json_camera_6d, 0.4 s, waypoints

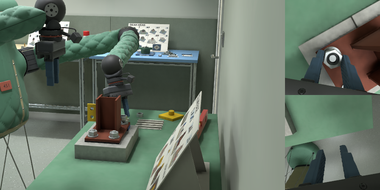R -267 -43 1249, -2 97 25, -15 24 -96, 28. L -79 81 1697, 22 97 -5, -78 14 -61, 31. Camera 602, 2 -97 -24
{"right": {"position": [-0.267, -0.043, 1.249], "rotation": [0.988, 0.053, -0.145, -0.153, 0.240, -0.959], "gripper": 0.028}, "left": {"position": [-0.079, 0.081, 1.697], "rotation": [0.592, -0.173, -0.787, -0.776, 0.144, -0.614], "gripper": 0.031}}

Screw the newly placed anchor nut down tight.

{"right": {"position": [-0.267, -0.043, 1.249], "rotation": [0.988, 0.052, -0.144, -0.153, 0.240, -0.959], "gripper": 0.028}, "left": {"position": [-0.079, 0.082, 1.697], "rotation": [0.590, -0.176, -0.788, -0.776, 0.146, -0.613], "gripper": 0.026}}
